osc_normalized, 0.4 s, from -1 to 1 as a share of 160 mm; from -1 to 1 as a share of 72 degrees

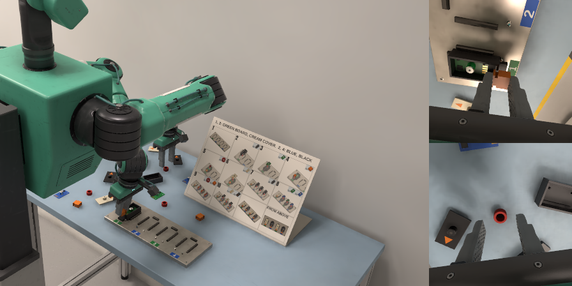R 624 50 42, 0 1 -100, -100 1 0, 42. L 284 -54 57, 0 22 -98, -100 0 0, 21. Base. Camera -720 -1057 1126, 72 48 -49, 59 -80 8

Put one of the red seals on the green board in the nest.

[0.003, -0.002, -0.133, 0.000, 0.000, 0.000, 0.23, 0.000, -0.002, -0.062, 0.000, 0.000, 0.004, 1.00, 0.000, 0.000, 0.000]
